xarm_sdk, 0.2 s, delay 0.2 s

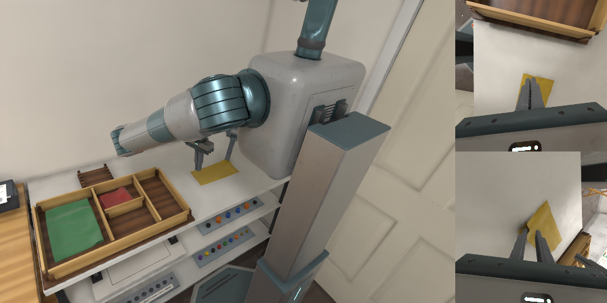R 546 -235 23, -34 51 -79, -54 58 61, 22. L 480 6 90, 0 0 -100, 94 33 0, 2. Base. Camera -319 550 855, 62 -56 -56, -60 -79 12
right.set_servo_cartesian([545.7, -235.0, 22.8, 142.2, 4.8, -140.3])
right.set_gripper_position(144)
left.set_servo_cartesian([479.7, 5.8, 89.5, -180.0, 0.2, 109.4])
left.set_gripper_position(13)
base.move(0.0, 0.0, 0.0)

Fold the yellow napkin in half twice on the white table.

right.set_servo_cartesian([559.8, -252.3, 33.9, 142.3, 4.9, -140.3])
left.set_servo_cartesian([480.0, 6.3, 90.4, -180.0, 0.0, 109.5])
left.set_gripper_position(40)
